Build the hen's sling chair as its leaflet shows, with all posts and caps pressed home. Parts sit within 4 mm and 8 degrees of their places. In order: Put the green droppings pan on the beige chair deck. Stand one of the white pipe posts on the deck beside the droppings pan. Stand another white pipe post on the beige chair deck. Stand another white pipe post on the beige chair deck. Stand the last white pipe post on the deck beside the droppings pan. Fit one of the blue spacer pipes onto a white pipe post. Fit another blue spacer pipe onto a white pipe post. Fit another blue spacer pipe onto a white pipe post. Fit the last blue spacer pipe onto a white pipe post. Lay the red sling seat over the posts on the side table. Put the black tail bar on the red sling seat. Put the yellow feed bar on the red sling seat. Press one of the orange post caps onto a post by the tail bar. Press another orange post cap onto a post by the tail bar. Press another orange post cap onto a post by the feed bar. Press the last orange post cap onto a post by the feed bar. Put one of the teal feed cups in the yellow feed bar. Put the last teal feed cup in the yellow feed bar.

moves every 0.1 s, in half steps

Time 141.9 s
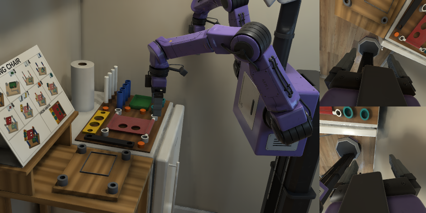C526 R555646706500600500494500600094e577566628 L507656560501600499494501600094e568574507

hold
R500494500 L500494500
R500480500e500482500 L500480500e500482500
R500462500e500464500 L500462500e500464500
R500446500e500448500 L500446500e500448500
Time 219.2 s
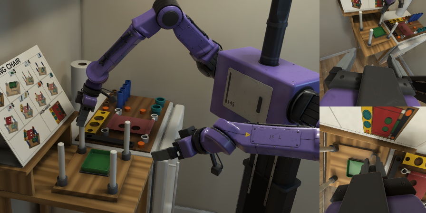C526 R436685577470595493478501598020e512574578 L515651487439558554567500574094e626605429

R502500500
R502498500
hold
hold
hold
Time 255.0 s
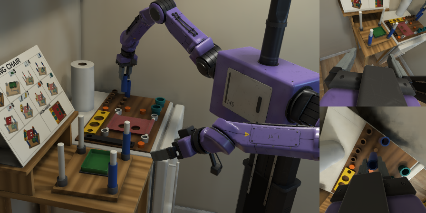C526 R470686705490598514583500555030e510585639 L515651487439558554567500574094e626605429

R471432383500472500500
R466444368500470500500
R469450360498468498500
R472452355498468498500
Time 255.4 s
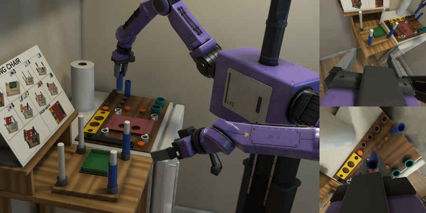C526 R465677685488598513574500568030e513574627 L515651487439558554567500574094e626605429

R474452353498466498500
R474452353498466500500
R474454353498466500500
R472456353498468500500
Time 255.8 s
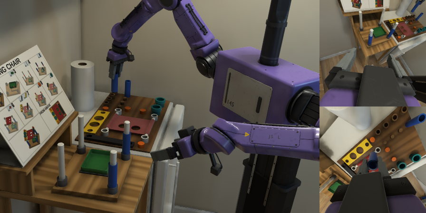C526 R460670663486598510561500579030e517565614 L515651487439558554567500574094e626605429

R474456355498468500500
R474454357500466500500
R476454357500466500500
R476456357500466498500
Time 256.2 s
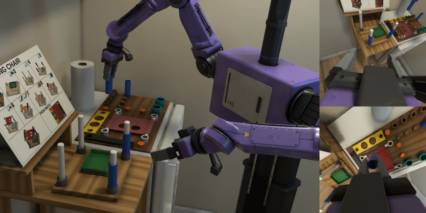C526 R456663641484598508546500589030e523560602 L515651487439558554567500574094e626605429

R476456357498466498500
R472458357498466498500
R472460355498466500500
R472466351498466500500e526498442
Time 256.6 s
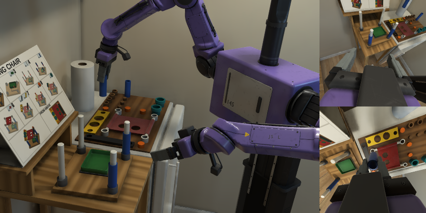C526 R452656619484599505530500596030e528558593 L515651487439558554567500574094e626605429

R472470349498466500500e519502444
R472476349498466500500e511506447
R472484349498466500500e504510454
R470492348500466500500e496514457
